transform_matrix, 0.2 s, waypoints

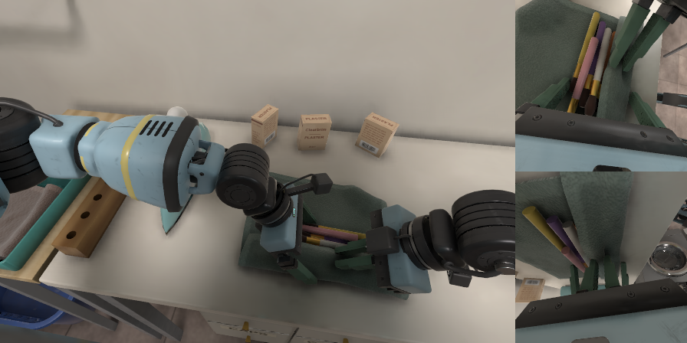R 395 -109 858, 11 57 -82, -99 1 -13, 12. L 415 -52 841, -3 -56 -83, -100 0 4, 108. Base. Head 9 49. Camera 201 12 1279, 65 10 -75, 15 -99 0
right matrix: 0.066 -0.992 0.109 0.395 -0.824 0.007 0.566 -0.109 -0.562 -0.128 -0.817 0.858; gripper: 0.012
left matrix: 0.020 -0.999 -0.033 0.415 -0.828 0.002 -0.560 -0.052 0.560 0.038 -0.828 0.841; gripper: 0.108
base: 0.000 0.000 0.000
head: 0.152 0.849

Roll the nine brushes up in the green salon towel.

right matrix: 0.070 -0.992 0.105 0.395 -0.823 0.002 0.568 -0.109 -0.564 -0.126 -0.816 0.860; gripper: 0.007
left matrix: 0.018 -0.999 -0.032 0.415 -0.829 0.003 -0.559 -0.053 0.558 0.036 -0.829 0.841
head: 0.154 0.849
